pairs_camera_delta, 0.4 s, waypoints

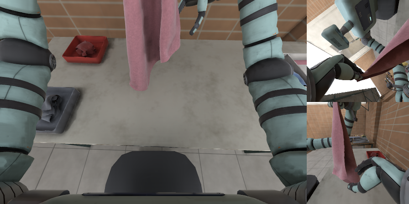R 92 -218 308, -27 91 32, -91 -35 21, 35, tips 12 16 105, 18 63 105, 4 63 105. L -30 -262 115, 95 -11 29, -24 -86 45, 0, tips 9 -38 105, 18 -40 105, 1 -41 106. Base. Head 0 49. Camera 451, 0 -46 -89

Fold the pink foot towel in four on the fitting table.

R: position x=-4 y=+21 z=-6 rotation rx=-0.2 ry=-0.1 rz=+0.0 grip=+1 thumb thumb_x=+0 thumb_y=+0 thumb_z=+0 index index_x=+0 index_y=+0 index_z=+0 middle middle_x=+0 middle_y=+0 middle_z=+0 | L: position x=+0 y=+0 z=+0 thumb thumb_x=+6 thumb_y=-22 thumb_z=-9 index index_x=-2 index_y=+14 index_z=-6 middle middle_x=+3 middle_y=+8 middle_z=-4 | base forward=+0 left=+0 turn_left=+0.0
